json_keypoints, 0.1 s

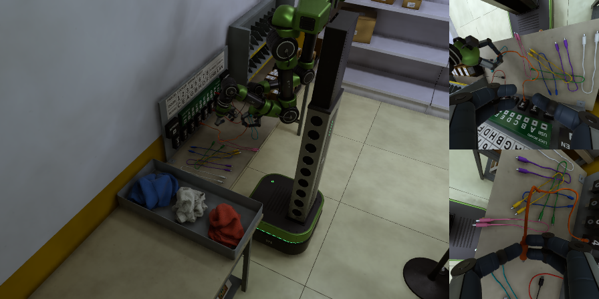R 263 131 146, 31 32 -89, 85 31 41, 4, tips 0 -11 127, 12 10 129, -12 9 131. L 300 321 314, 10 -46 -88, 25 87 -43, 22, tips 0 20 129, 12 -19 130, -12 -19 131. Base. Camera -429 1687 1490, 35 -66 -67, -88 -48 1
{"right": {"points": [225.5, 91.8, 252.8, 253.1, 126.9, 140.8, 273.4, 134.3, 150.6], "thumb": [0.0, -11.0, 126.7], "index": [11.5, 10.3, 129.4], "middle": [-11.5, 9.3, 130.7]}, "left": {"points": [287.7, 376.9, 419.8, 304.9, 339.5, 305.2, 294.6, 303.1, 323.2], "thumb": [0.0, 20.1, 129.3], "index": [11.5, -18.7, 130.3], "middle": [-11.5, -19.1, 130.6]}, "base": [0.0, 0.0, 0.000]}

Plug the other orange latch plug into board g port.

{"right": {"points": [227.8, 64.9, 299.7, 267.1, 120.1, 200.2, 279.3, 130.0, 212.5], "thumb": [0.0, -2.0, 121.6], "index": [11.5, 2.1, 124.9], "middle": [-11.5, 0.4, 124.8]}, "left": {"points": [287.8, 376.9, 419.7, 305.0, 339.8, 304.9, 294.7, 303.0, 323.1], "thumb": [0.0, 20.0, 129.6], "index": [11.5, -19.0, 130.4], "middle": [-11.5, -19.3, 131.1]}}
